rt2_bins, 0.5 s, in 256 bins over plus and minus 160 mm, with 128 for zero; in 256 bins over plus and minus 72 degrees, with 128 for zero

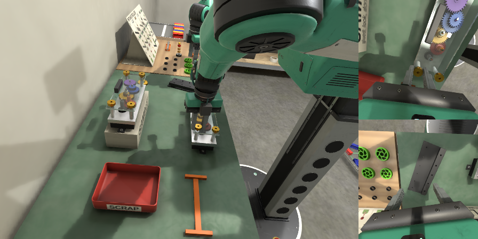R 431 -367 155, 0 0 -100, -21 98 0, 80. L 418 110 103, 0 0 -100, -99 -17 0, 25. Base. Camera 519 657 552, -5 -79 -62, -99 -2 10

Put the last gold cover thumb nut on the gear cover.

0 128 128 128 128 128 128 70 128 128 128 128 128 128 161 128 128 128
